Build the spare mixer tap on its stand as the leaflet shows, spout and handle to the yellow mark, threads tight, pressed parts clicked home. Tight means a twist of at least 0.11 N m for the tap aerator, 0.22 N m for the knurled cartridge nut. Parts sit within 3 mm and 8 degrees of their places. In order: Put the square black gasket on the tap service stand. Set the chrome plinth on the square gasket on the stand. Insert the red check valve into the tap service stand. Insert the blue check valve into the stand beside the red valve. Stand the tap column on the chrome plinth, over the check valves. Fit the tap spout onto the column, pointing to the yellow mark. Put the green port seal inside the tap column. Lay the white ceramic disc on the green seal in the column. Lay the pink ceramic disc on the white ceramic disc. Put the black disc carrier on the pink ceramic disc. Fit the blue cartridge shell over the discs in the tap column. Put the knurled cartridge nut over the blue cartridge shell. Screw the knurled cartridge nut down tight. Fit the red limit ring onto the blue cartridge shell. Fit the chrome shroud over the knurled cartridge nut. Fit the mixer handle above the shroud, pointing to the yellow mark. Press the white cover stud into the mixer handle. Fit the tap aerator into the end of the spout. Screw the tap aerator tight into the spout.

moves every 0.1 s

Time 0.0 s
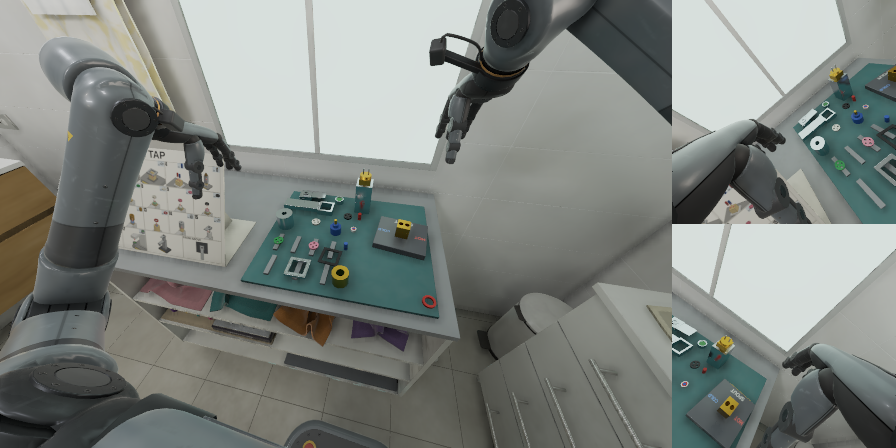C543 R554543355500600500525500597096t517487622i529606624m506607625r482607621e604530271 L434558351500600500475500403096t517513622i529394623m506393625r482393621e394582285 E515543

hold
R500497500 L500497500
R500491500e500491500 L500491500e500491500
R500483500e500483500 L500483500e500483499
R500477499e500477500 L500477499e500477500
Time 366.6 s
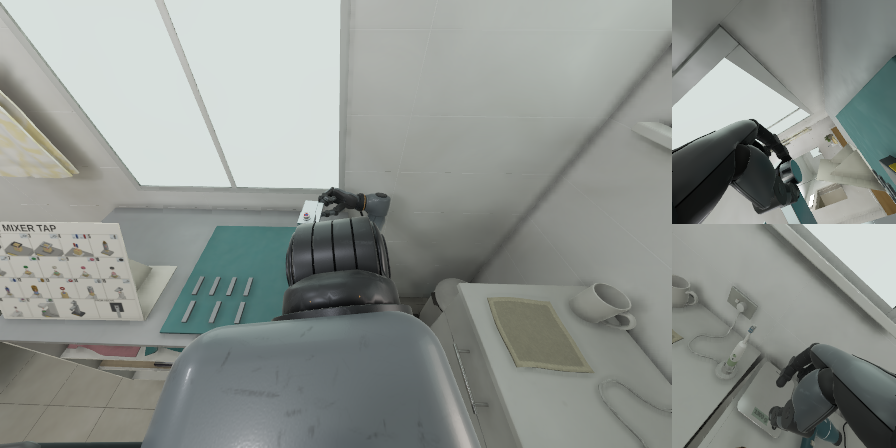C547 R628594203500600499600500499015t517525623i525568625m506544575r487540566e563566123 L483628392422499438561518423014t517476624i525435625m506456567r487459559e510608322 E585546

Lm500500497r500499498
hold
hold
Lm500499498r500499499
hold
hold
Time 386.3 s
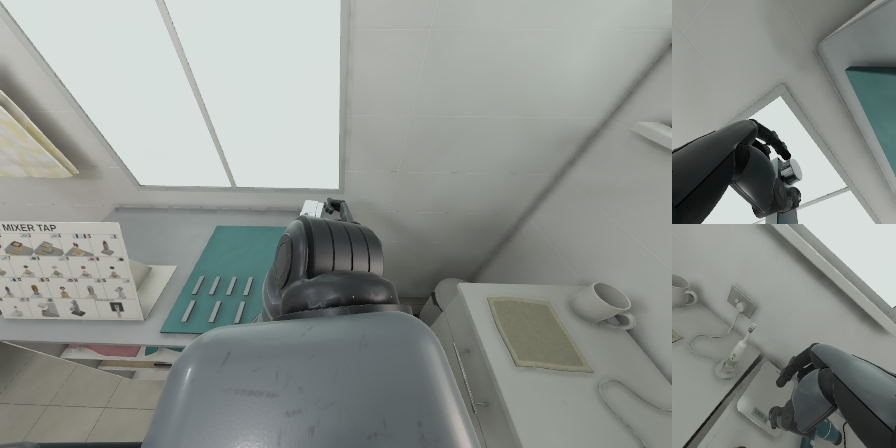C546 R628594203500600499600500499015t517525623i525568625m506544575r487540566e564566123 L484628390405499530470519406023t517481623i526427625m506456575r487460567e468615286 E585546

L500500501500499500500e497498506
Lt500496500i500505500e495497508
L500500500500499500500t500496500i500505500e495497507
Li500505500e496497507
L499499500500497500500t500497500i500501500
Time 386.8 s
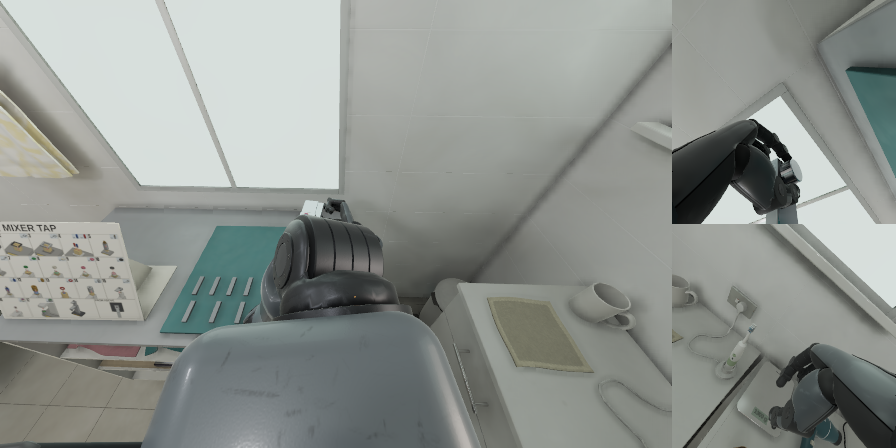C546 R628594203500600499600500499015t517525623i525568625m506544575r487540566e563566123 L484628391404499528472519406016t517477623i525433625m506456575r487460567e466614289 E585546

L500499502500487500500t499496500i500500499
L500500504500477500500e537510526
L501500506500470500500t499501500i500502500
L500499507500466500500t500496499i499507499m500500499r500500499
L500499507500464499500t501491498i499512498m500500497r500500497e560497542
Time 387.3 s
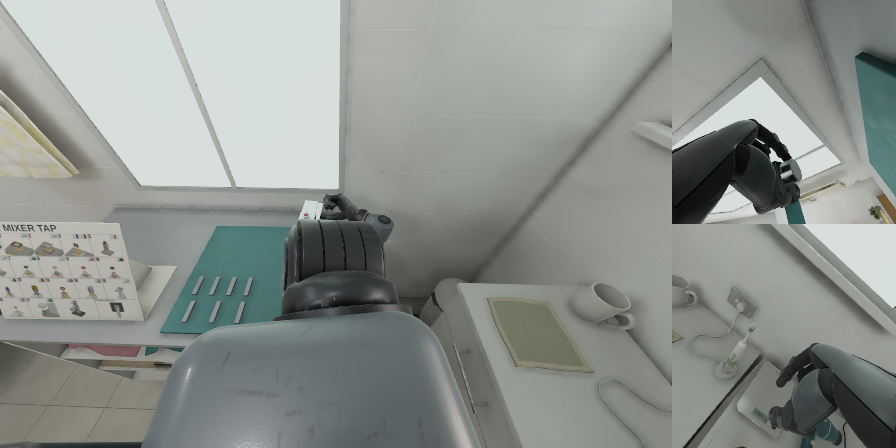C546 R628594203500600499600500499015t517525623i525568625m506544575r487540566e563566123 L483628391402499480520520404015t517476624i525433625m506456574r487460566e485617303 E585546

L498499507500464499500t501486497i499514496e562489542
L498499505500467499500i499512496m500500497r500500497e557482540
L498499504499473499500t501485496i499512496m500500497r500500497e545476538
L499499502499484500500t501486497m500500497r500500497e524482524
L500499500m500500497r500500497
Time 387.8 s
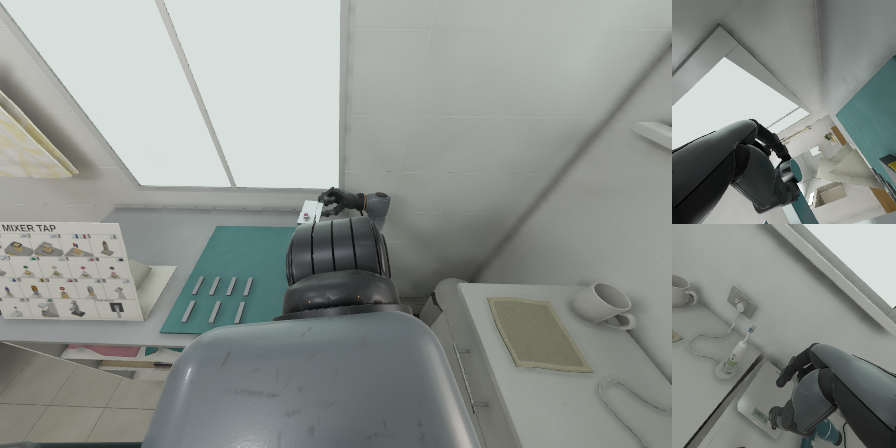C547 R628594203500600499600500499015t517525623i525568625m506544575r487540566e563566123 L483628392422499438561519423013t517475623i525434625m506456569r487459561e510608322 E585546

hold
Lm500500497r500500497
hold
hold
Lt500493499i499506499
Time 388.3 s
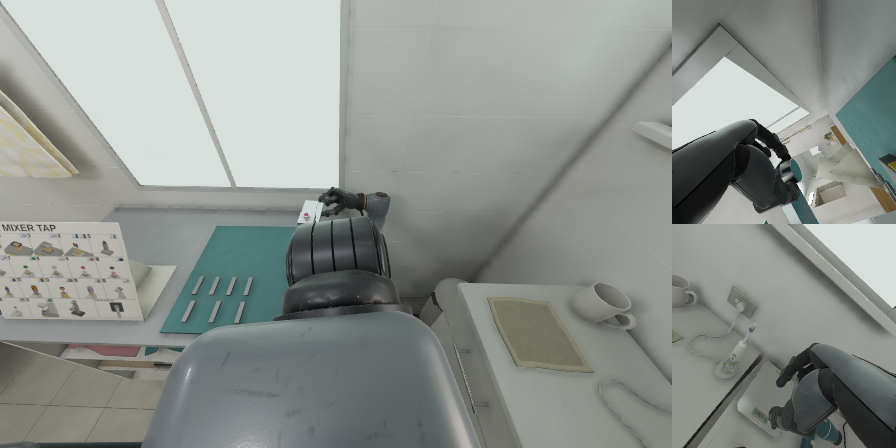C546 R628594203500600499600500499015t517525623i525568625m506544575r487540566e563566123 L483628392422499438561519423013t517475623i525434625m506456566r487460558e510608322 E585546

L500499499500501499500t500499500i500501500m500500501r500500501
L500499499500502499500t500501500i500499500
L500500499500503500500t500502500i500499500
L501500497500512500500t500502500i500498500m500500501r500500501
L501500495500523500500t500503500i500498500
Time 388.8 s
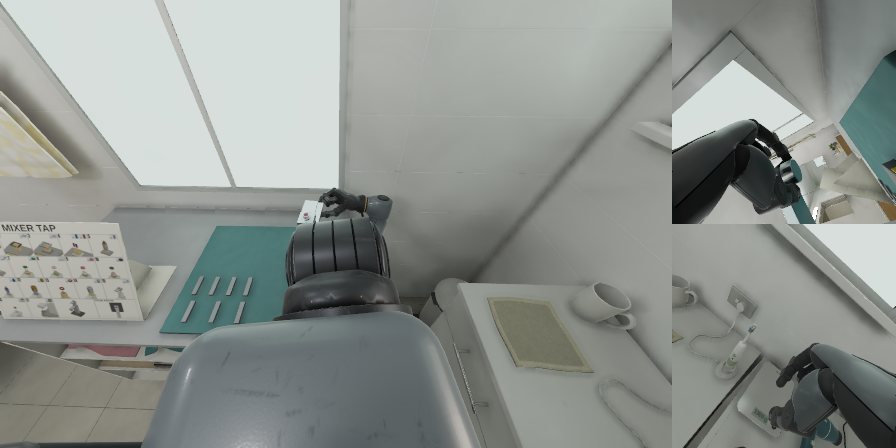C547 R628594203500600499600500499015t517525623i525568625m506544575r487540566e563566123 L483628391414500449550518415017t518478624i525431625m506456567r487459559e508612317 E585546

L501500494500531501500t500505500i501496500
L501499493500534501500t500504500
L501499493500535500500t500502500
L500500493500535500500e445501454
L499500494500532501500e438491467
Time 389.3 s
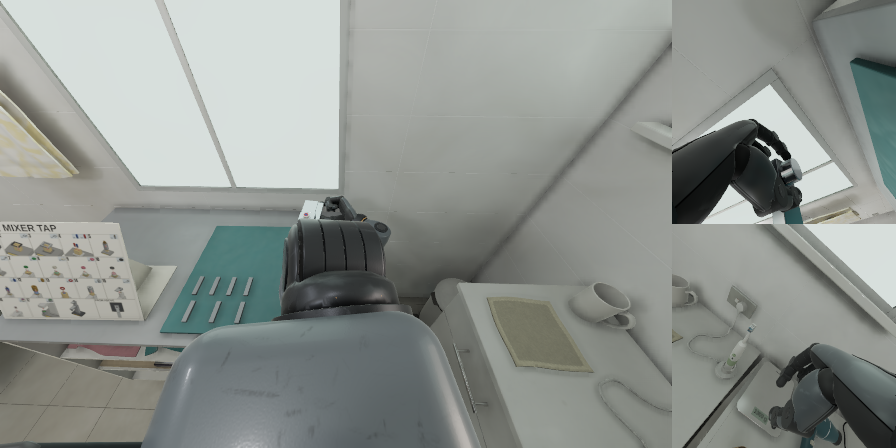C546 R628594203499600499600501499015t517525623i525568625m506544575r487540566e563566123 L483628391400500504496519402023t518481624i526428625m506456567r487459560e484620291 E585546

L498500495500527501500e439484480
L498501497500516500500e461487491
L499500499500506500500t499500500
L501500501
hold
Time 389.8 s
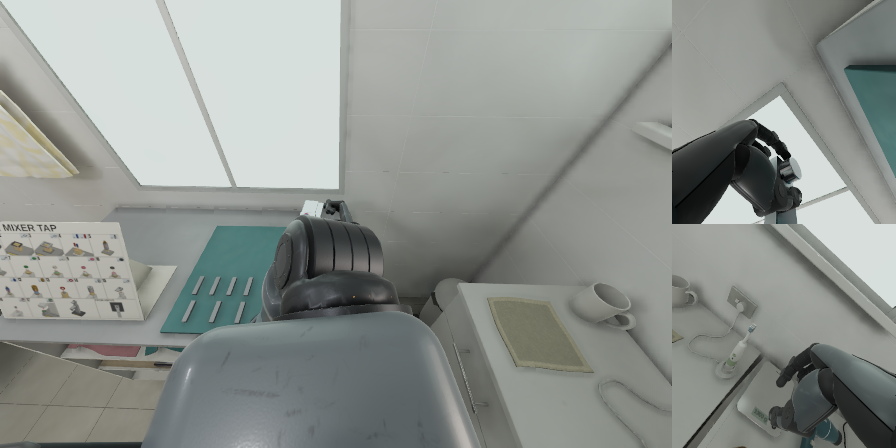C546 R628594203500600499600500499015t517525623i525568625m506544575r487540566e564566123 L483628390405499530470518406023t517482624i526428625m506456567r487459560e467615285 E585546

Lt500499500
hold
L498500500
hold
hold
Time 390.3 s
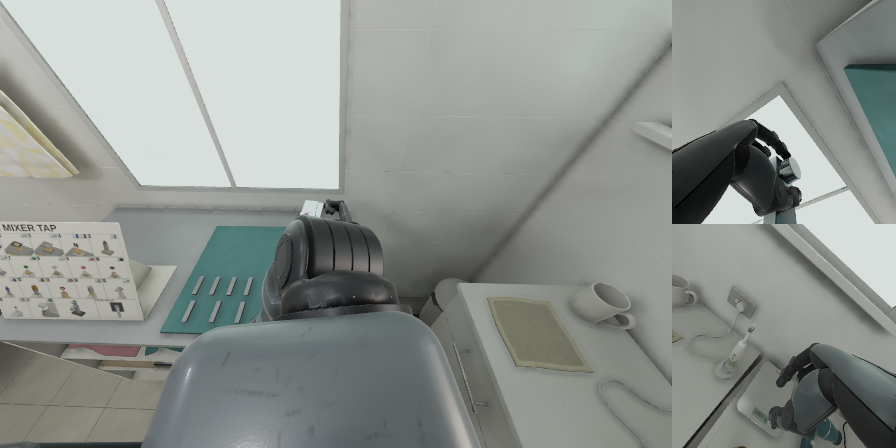C546 R628594203500600499600500499015t517525623i525568625m506544575r487540566e563566123 L483628390405499530470519406022t517481624i526428625m506456567r487459560e467615285 E585546

hold
Lt499495500i499506500m500500508r500500507
L499499500500499500500e497498505
Lt499495500e495497508
L500500500500499500500t500495500i500500499e495497508
L500500500500499500500t500495500e496498507
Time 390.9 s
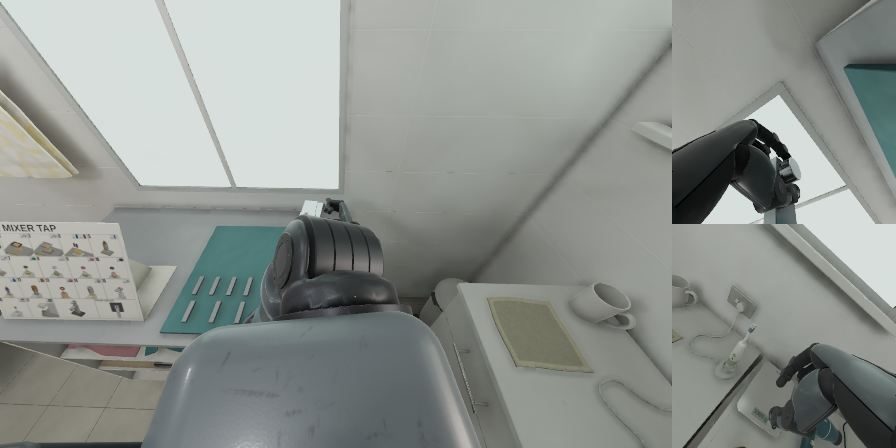C546 R628594203500600499600500499015t517525623i525568625m506544575r487540566e563566123 L483628390404499529471519406016t517476624i526431625m506456575r487460567e466614288 E585546

L500499500500497500500t500495500e500499508
L500499502500488500500t499500500
L501500505500477500500t499496498i499506499m500500499r500500499
L502500507500469500500t499491497i499511498m500500497r500500497
L502500507500466500500t500487496i499513497
